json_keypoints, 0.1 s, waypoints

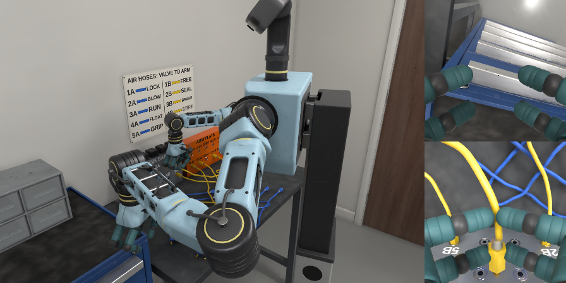R 482 -163 951, -2 -1 -100, 28 96 -1, 0, tips 19 -8 108, 19 8 108, -19 14 108, -19 -11 106. L 303 371 1030, 0 0 -100, 0 100 0, 34, tips 19 25 110, 19 -25 109, -19 -25 109, -19 25 110. Base. Camera -104 859 1549, 36 -86 -37, -93 -38 -2
{"right": {"points": [483.6, -161.4, 1071.1, 478.6, -172.4, 951.2, 484.4, -152.8, 950.9], "thumb": [18.6, -8.2, 108.2], "index": [18.6, 8.4, 108.4], "middle": [-18.6, 13.5, 108.3], "ring": [-18.6, -10.7, 105.7]}, "left": {"points": [302.9, 370.9, 1150.0, 303.1, 398.1, 1030.1, 303.2, 344.1, 1030.0], "thumb": [18.6, 25.1, 109.6], "index": [18.6, -25.1, 109.4], "middle": [-18.6, -25.1, 109.4], "ring": [-18.6, 25.1, 109.5]}, "base": [0.0, 0.0, 0.000]}

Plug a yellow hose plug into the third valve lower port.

{"right": {"points": [502.2, -133.0, 998.4, 498.7, -143.0, 878.5, 505.0, -124.0, 878.4], "thumb": [18.6, 3.0, 99.2], "index": [18.6, -8.3, 93.2], "middle": [-18.6, -2.9, 93.9], "ring": [-18.6, 2.7, 95.5]}, "left": {"points": [302.9, 371.0, 1150.1, 303.3, 397.9, 1030.1, 302.9, 344.2, 1030.1], "thumb": [18.6, 25.6, 109.5], "index": [18.6, -25.5, 109.5], "middle": [-18.6, -25.8, 109.8], "ring": [-18.6, 25.7, 109.8]}, "base": [0.0, 0.1, 0.000]}
